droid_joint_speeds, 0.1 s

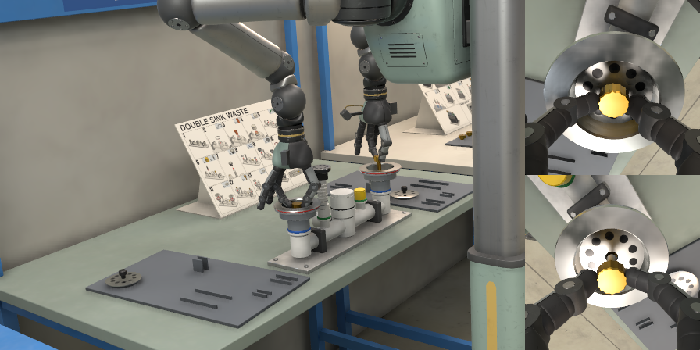R joints 97 44 -127 133 -63 -17 -156, 338 -208 178, 0 0 -100, 86 -51 0, 19, tips 0 -20 144, 23 79 145, 0 17 146, -23 80 145. L joints 95 27 -129 128 -57 -18 -158, 337 143 147, 0 1 -100, -95 -31 0, 20, tips 0 20 145, 23 -78 145, 0 -17 146, -23 -79 145. Torso joints 938. Base. Camera -706 1397 641, 65 -72 -25, -75 -65 -9

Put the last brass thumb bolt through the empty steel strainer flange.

[-0.09, -0.01, -0.03, -0.06, 0.05, -0.08, -0.05, 0.97, 0.000, 0.000, 0.000, 0.000, 0.000, 0.000, 0.000, 0.000, 0.000, 0.000, 0.000, 0.000, -0.11, 0.12, 0.16, 0.04, -0.15, -0.07, 1.61, 0.84, 0.000, 0.000, 0.000, 0.000, 0.000, 0.000, 0.000, -0.011, 0.000, 0.000, 0.000, 0.000, 0.000, 0.000, 0.000, 0.00]
